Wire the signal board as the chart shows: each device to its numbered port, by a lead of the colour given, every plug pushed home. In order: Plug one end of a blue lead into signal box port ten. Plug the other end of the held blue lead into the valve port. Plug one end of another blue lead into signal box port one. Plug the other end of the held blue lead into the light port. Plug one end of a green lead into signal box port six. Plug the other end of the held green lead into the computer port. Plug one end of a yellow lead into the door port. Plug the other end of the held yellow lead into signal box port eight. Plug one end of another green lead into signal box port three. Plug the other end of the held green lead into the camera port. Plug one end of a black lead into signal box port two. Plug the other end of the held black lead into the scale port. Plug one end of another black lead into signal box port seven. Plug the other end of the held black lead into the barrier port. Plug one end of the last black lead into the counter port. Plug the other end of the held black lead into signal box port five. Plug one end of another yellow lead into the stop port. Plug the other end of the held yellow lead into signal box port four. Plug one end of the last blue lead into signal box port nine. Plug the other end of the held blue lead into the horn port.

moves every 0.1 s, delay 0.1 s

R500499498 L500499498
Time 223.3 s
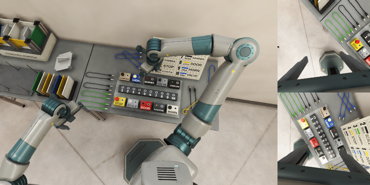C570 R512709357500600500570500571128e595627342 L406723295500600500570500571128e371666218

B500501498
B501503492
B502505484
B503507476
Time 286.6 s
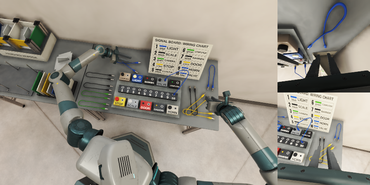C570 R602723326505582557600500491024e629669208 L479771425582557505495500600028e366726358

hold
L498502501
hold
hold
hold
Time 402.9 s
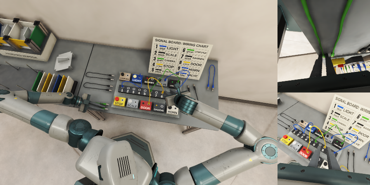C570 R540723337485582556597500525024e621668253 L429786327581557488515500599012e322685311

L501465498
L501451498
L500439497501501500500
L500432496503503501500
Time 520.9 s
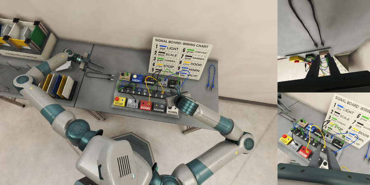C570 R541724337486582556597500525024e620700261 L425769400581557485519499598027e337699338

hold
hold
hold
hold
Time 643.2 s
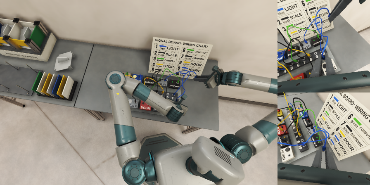C570 R592740367458582540569500572012e697675308 L558746329526581553590501456012e465684335

L514552489500497500500
L506547497500498500500
L502538501
L500523500
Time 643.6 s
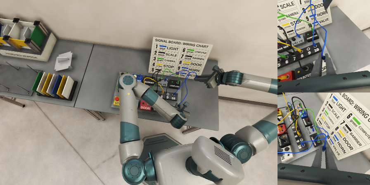C570 R593740368459582540569500572012e698675307 L563761326524581554591500459012e478697337

hold
L500503499
hold
hold
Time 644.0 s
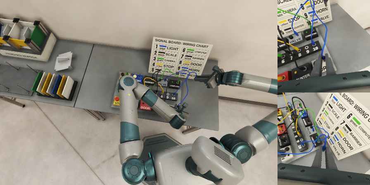C570 R593740368459582540569500572012e698675307 L563766326524581554591500459012e478702337

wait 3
R498498498
hold
hold
R498499499
hold
hold
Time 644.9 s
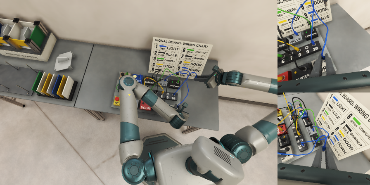C570 R593740367459582540569500572012e698675307 L563766326524581554591500459012e478702337

hold
R499499499 L499499500
R499499501 L499499501 B498500500
R499499504 L499499504 B496501500
R498498506 L498499506 B493501500
R498498508 L498499508 B491501500
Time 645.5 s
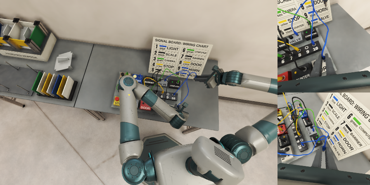C570 R592740368459582540569500572012e697675307 L563766326524581554591500459012e478702336

R497498511 L498499510 B489500500
R498499513 L498499513 B488500500
R498499516 L497499516 B486501500
R497499518 L497499518 B485501500
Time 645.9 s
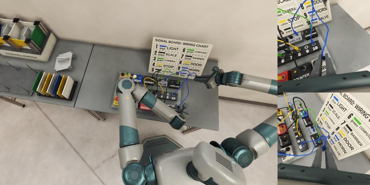C570 R592740367459582540569500572012e697674304 L564766325524581554591500459012e476701332

R496498518501501500500e491494511 L496499518 B484501500
R496498518 L497499518 B484501500
R497498519 L497499519 B484501500
R497498519 L497499519 B485501500
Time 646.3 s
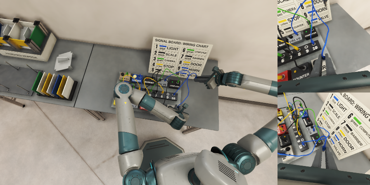C570 R592740366459582540570500572012e695673301 L563766325524581554591500459012e472699325

R497499519 L497499519 B485501500
R497499518 L497499518 B486501500
R497499516 L497498516 B487501500
R498498514 L498498514 B488501500
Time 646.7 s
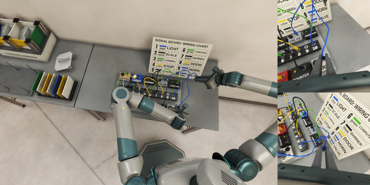C570 R592740366459582540570500572012e693672298 L563766325524581554591500459012e469698318

R498499512 L498499513 B490501500
R498499510 L498499510 B493501500
R498499507 L498499507 B495500500
R498499505 L498499505 B497500500
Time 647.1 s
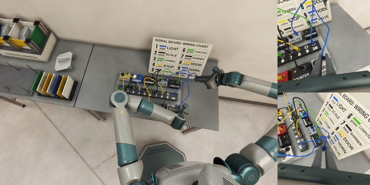C570 R593740367459582540570500572012e692671296 L564766325524581554591500459012e467697313

hold
hold
hold
hold
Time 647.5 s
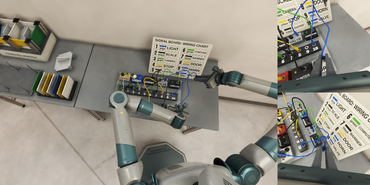C570 R592740367459582540570500572012e691671296 L563766326524581554591500459012e467697312

L498504497
L497509496
L497512497
L498511500
L500509501
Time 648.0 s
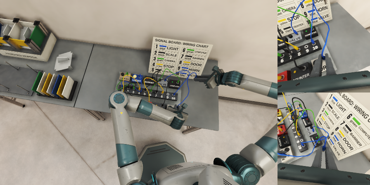C570 R592740367459582540570500572012e691671296 L563768325524581554591500459012e466699312

L501507502
L501506500
L499505499
L499504499
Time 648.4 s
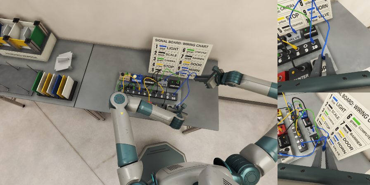C570 R592740367459582540570500572012e691671296 L563771326524581554591500459012e467701312

hold
hold
hold
L499506499
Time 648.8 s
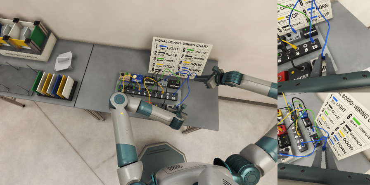C570 R592740367459582540570500572012e691671296 L563771326524581554591500459012e466701312

L499508499
L499512499
L499514499
L499514499
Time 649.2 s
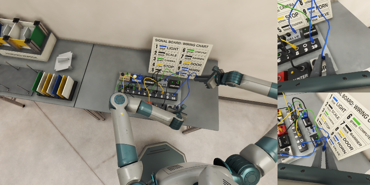C570 R592739367459582541570500572012e691671296 L563772326524580554591500459012e466703312

hold
hold
hold
L499503499
L499497499
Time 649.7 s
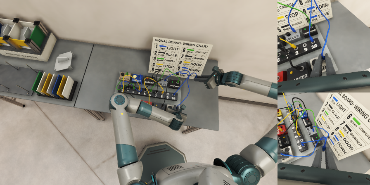C570 R592740367459582541570500572012e691671296 L563773326525580555591500459012e466704312

L499496499
hold
L499495498
hold
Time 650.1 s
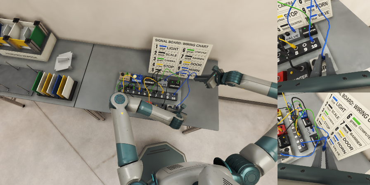C570 R592740368459582540570500572012e691671296 L563773326524581553591500459012e467703312

hold
hold
L499502498
L499507498
L499508498
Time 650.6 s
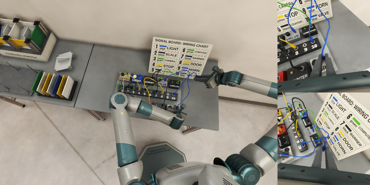C570 R592740367459582540570500572012e691671296 L563773326524581554591500459012e467703312

hold
L499505498
L499502498499500500512
L499501498
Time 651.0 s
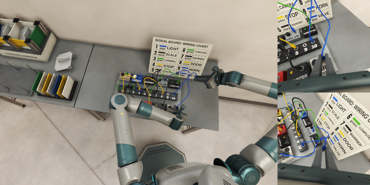C570 R592740367459582541570500572012e691671296 L563773326524580555591500459012e467703312

L499498498499500500500
L497490494
R498498497 L494482488
R491499495501501500500 L490472479
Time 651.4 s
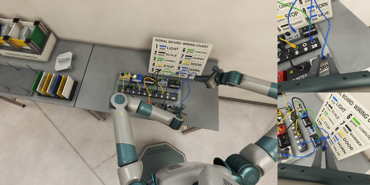C570 R592740367459582540570500572012e691671296 L563773325524581554591500459024e466703312

R481500491501503501500 L486463473
R467502485502505502500 L479455472500502500500
R455503480504507502500 L471452476500503501500
R445503476505509503500 L460453488500504501500
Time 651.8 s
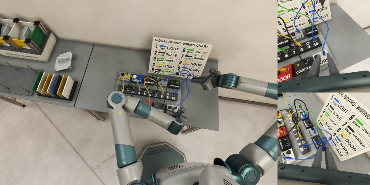C570 R586740365460581543572500569012e689671298 L558761318525581554591500458024e464696312

R439504473505510504500e455496541 L453456498499505501500
R436506472505511505500 L447460507499505500500
R437511472505511505500 L445462512499505500500
R442522476506510505500 L445463514499505500500
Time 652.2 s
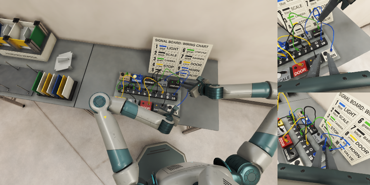C570 R567742357462577552580498560012e676669310 L543747317527581552588500453024e447683305

R450534481506510505500 L445463514500505500500
R465546489506509505500 L446463515500505500500
R479551496505508505500e464551524 L446464515500505500500
R490547500 L448465514500505500500
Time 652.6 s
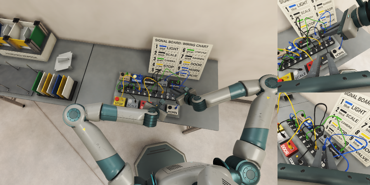C570 R552754352465572560586499551012e657679325 L525736322530582550586500448024e424675289

R496538501 L452467512500505500500
R499523501501501501500 L460473510
R500512500 L470478508500503500500
L482487505e488496482
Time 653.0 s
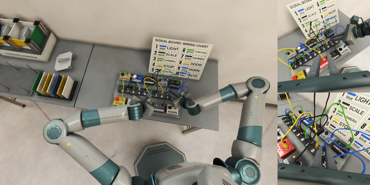C570 R550765352465569563588500548012e652691328 L510726326532582548583500444024e408671272

hold
hold
hold
hold
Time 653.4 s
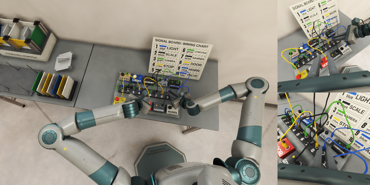C570 R550766352466569563588500548012e651692329 L507723328533582547582500443024e405670267

hold
hold
R502499499 L502499499
hold
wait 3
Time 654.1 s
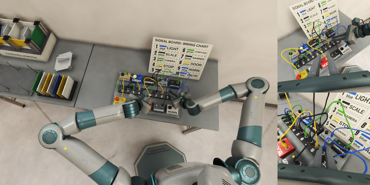C570 R551766352465569563588500548012e652692328 L507723328533582547582500443024e405670268

R501504499
R501510499
R501513499
R501512499
R501508499
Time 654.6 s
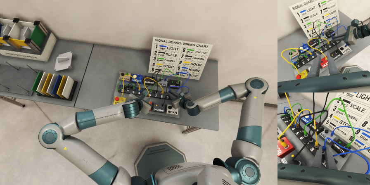C570 R551769352466570563588500548012e652694328 L507723328533582547582500443024e405670268

R500506499
R500506499
R500505499
hold
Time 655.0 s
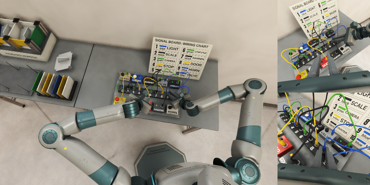C570 R551771352465569563588500548012e652696328 L507723328533582547582500443024e405670268

hold
hold
R501506499
R501510499
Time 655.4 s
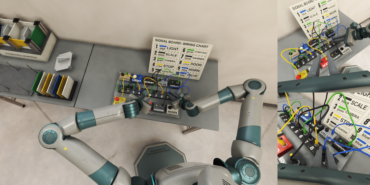C570 R551772352465569564588500548012e652697328 L507723328533582547582500443024e405670268

R501513499
R501515499
hold
hold
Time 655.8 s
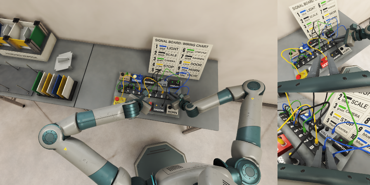C570 R551774352465568565588500548012e652699328 L507723327533582547582500443024e405670268

R501510499
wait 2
R501503499
R501497499
R501496499
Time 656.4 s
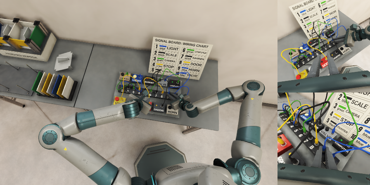C570 R551774352465568565588500548012e652700328 L507723327533582547582500443024e405670268

hold
R501496498
hold
hold
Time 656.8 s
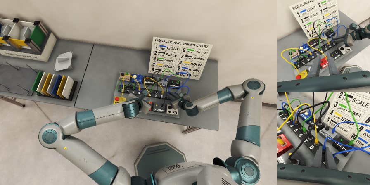C570 R551774352465570563588500548012e652698328 L507723328533582547582500443024e405670268

hold
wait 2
R501501498
R501506498
R501507498
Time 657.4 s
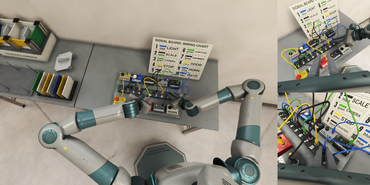C570 R551774352465569563588500548012e652698328 L507723328533582547582500443024e405670268

hold
R501505498
R501502498498500499512e497496501
R501501498e497493502
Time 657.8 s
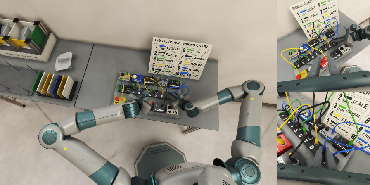C570 R551774352465568564588500548012e652700328 L507723327533582547582500443024e405670268

R501497499e498493501
R502488496
R504478492
R507466487
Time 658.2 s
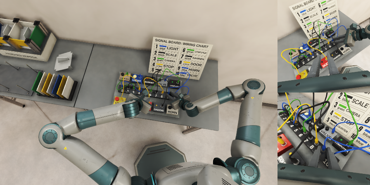C570 R551773352466569563588500548024e652698328 L507723328533582547582500443024e405670268

R510455484499499499500
R513448481497494498500
R517444482496489496500e533442479
R522444483494484494500
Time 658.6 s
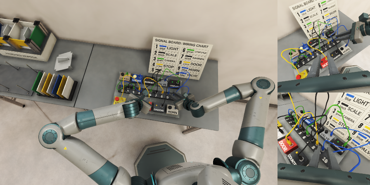C570 R554759347465571561586499551024e655689327 L507723328533582547582500443024e405670268

R526444486494482494500 L501499498
R529445488493481494500
R530446489493480495500
R530448491494481496500
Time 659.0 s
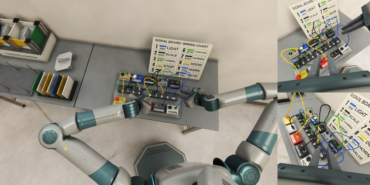C570 R563742343459577549575497567024e670669315 L507723327533582547582500443024e405670267

R528451492495482497500
R523458493496485498500e529483464
R517467494497488499500
R510479495
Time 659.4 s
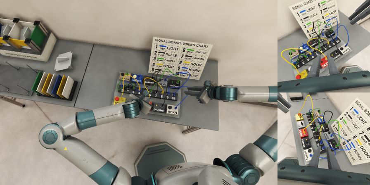C570 R572727340454581536560499580024e684660300 L508723327533582547582500443024e405670267

hold
hold
hold
R500499499
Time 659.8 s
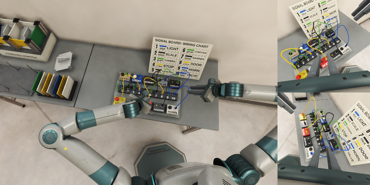C570 R573723340452582533557500582024e687659296 L508723328533582547582500443024e405670268

hold
hold
hold
hold
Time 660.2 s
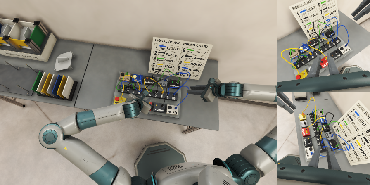C570 R574723340452582533557500582024e687659296 L508723328533582547582500443024e405670268

hold
hold
hold
hold
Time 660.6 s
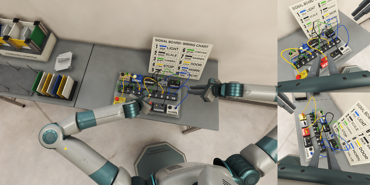C570 R574723340452582533557500582024e687659296 L508723328533582547582500443024e405670268

done
